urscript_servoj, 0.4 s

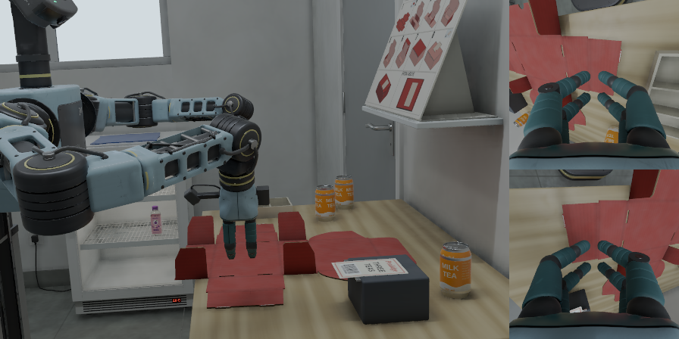R joints 64 65 -62 111 94 -84 -44, 448 -217 103, 2 32 -95, 5 95 32, 9, tips 19 -13 131, 19 13 131, -19 13 131, -19 -13 131. L joints 76 69 -76 101 -74 81 117, 463 263 105, -3 -39 -92, 5 92 -39, 10, tips 19 13 131, 19 -13 131, -19 -13 131, -19 13 132. Torso joints 657. Base. Camera 429 -1242 433, 5 98 -18, 100 -6 -5
servoj([1.1186, 1.1302, -1.0846, 1.9365, 1.6451, -1.4651, -0.7643]) # right
rq_move(234) # right
set_thumb([0.019, -0.013, 0.131]) # right
set_index([0.019, 0.013, 0.131]) # right
set_middle([-0.019, 0.013, 0.131]) # right
set_ring([-0.019, -0.013, 0.131]) # right
servoj([1.3272, 1.2065, -1.3278, 1.7612, -1.2953, 1.4169, 2.0354]) # left
rq_move(233) # left
set_thumb([0.019, 0.013, 0.131]) # left
set_index([0.019, -0.013, 0.131]) # left
set_middle([-0.019, -0.013, 0.131]) # left
set_ring([-0.019, 0.013, 0.132]) # left
set_torso([0.657])
set_base([0.000, 0.000, 0.0000])

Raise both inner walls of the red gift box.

servoj([1.0783, 1.2234, -1.0567, 1.8893, 1.7294, -1.4223, -0.9086]) # right
servoj([1.3525, 1.1883, -1.3536, 1.6823, -1.2980, 1.4390, 1.9793]) # left
rq_move(232) # left
set_torso([0.656])
set_base([0.000, 0.000, -0.0004])
